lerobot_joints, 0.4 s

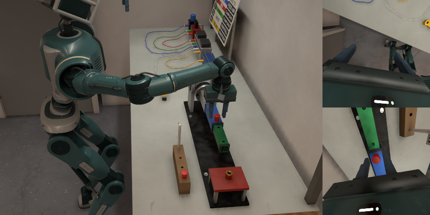R joints 110 51 -106 60 -78 95 -73, 549 -432 199, 1 1 -100, -99 15 -1, 40. L joints 9 129 0 93 130 -98 3, 334 471 345, 0 0 -100, 0 -100 0, 110. Torso joints 379. Base. Camera 107 -1349 943, 19 79 -58, 97 -23 0
{"right_j1.pos": 110.4, "right_j2.pos": 50.8, "right_j3.pos": -106.5, "right_j4.pos": 60.4, "right_j5.pos": -78.2, "right_j6.pos": 95.4, "right_j7.pos": -73.0, "right_grip.pos": 36, "left_j1.pos": 9.3, "left_j2.pos": 129.1, "left_j3.pos": 0.4, "left_j4.pos": 93.0, "left_j5.pos": 129.5, "left_j6.pos": -97.7, "left_j7.pos": 2.7, "left_grip.pos": 100, "t1.pos": 378.9, "forward.pos": 0.0, "left.pos": 0.0, "turn_left.pos": 0.0}

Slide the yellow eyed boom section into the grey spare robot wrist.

{"right_j1.pos": 114.1, "right_j2.pos": 50.1, "right_j3.pos": -105.2, "right_j4.pos": 69.9, "right_j5.pos": -76.7, "right_j6.pos": 97.9, "right_j7.pos": -44.9, "right_grip.pos": 46, "left_j1.pos": 9.3, "left_j2.pos": 129.1, "left_j3.pos": 0.4, "left_j4.pos": 92.9, "left_j5.pos": 129.5, "left_j6.pos": -97.7, "left_j7.pos": 2.7, "left_grip.pos": 100, "t1.pos": 378.8, "forward.pos": -0.1, "left.pos": -0.2, "turn_left.pos": 0.0}
